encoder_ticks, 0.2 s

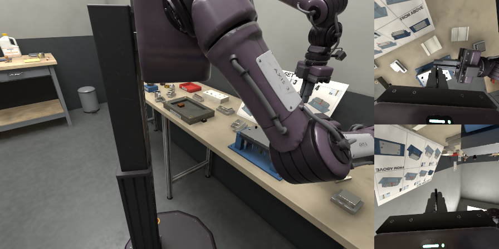R joints 31 32 -45 69 -57 45 11, 498 -22 192, 2 100 1, -100 2 0, 5. L joints 109 3 -116 83 -68 22 -12, 497 -21 253, 0 0 -100, -3 -100 0, 5. Torso joints 916. Base. Camera -7 -592 510, 13 86 -49, 99 -15 1
2404,2412,1541,2834,1395,2561,2170,5,3290,2083,728,2988,1277,2295,1910,5,916,0,0,2048

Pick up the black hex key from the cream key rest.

2403,2411,1542,2834,1396,2561,2171,24,3289,2084,729,2988,1277,2296,1909,4,916,0,0,2048
